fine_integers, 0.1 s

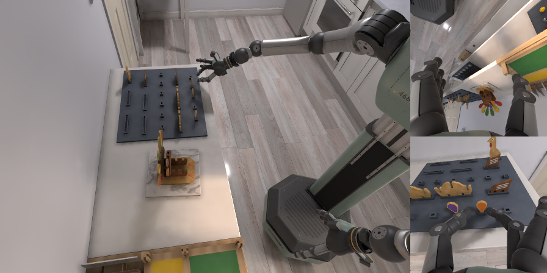R 370 -787 93, 79 -37 -50, -43 -90 0, 27, tips 0 -23 145, 23 103 129, 0 21 147, -23 103 129. L 504 83 184, 10 -41 -91, 97 24 0, 126, tips 0 76 145, 23 -74 147, 0 -74 147, -23 -74 147. Base. Camera 909 57 954, -34 -48 -81, -85 53 4
36972,-78694,9337,24838,-5565,14389,2672,0,-2322,14499,2303,10255,12908,0,2120,14653,-2303,10259,12924,50354,8302,18433,17075,21830,-3802,12610,0,7574,14486,2303,-7407,14654,0,-7407,14654,-2303,-7407,14654,0,0,0

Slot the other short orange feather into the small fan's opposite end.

37915,-79848,8065,24826,-5592,14324,2673,0,-2333,14494,2303,10304,12947,0,2099,14643,-2303,10184,12961,50384,8318,18423,17070,21827,-3812,12610,0,7574,14486,2303,-7407,14654,0,-7407,14654,-2303,-7407,14654,0,-10,-1
